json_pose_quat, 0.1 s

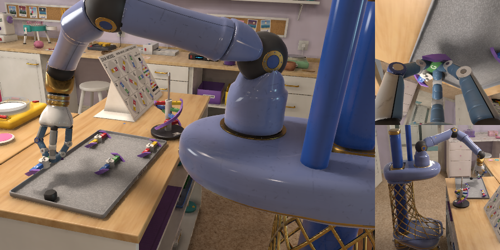R 597 32 830, 2 29 -96, -100 8 0, 6, tips 0 -21 146, 5 3 146, -5 3 146. Base. Camera 84 736 1270, 17 -91 -38, -98 -20 4
{"arm": {"position": [0.597, 0.032, 0.830], "rotation": [0.108, -0.671, 0.727, 0.099], "gripper": 0.006, "thumb": [0.000, -0.021, 0.146], "index": [0.005, 0.003, 0.146], "middle": [-0.005, 0.003, 0.146]}, "base": [0.000, 0.000, 0.000]}

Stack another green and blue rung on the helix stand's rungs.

{"arm": {"position": [0.584, 0.003, 0.851], "rotation": [0.100, -0.710, 0.688, 0.109], "gripper": 0.017, "thumb": [0.000, 0.001, 0.135], "index": [-0.022, -0.012, 0.123], "middle": [0.021, -0.012, 0.122]}}
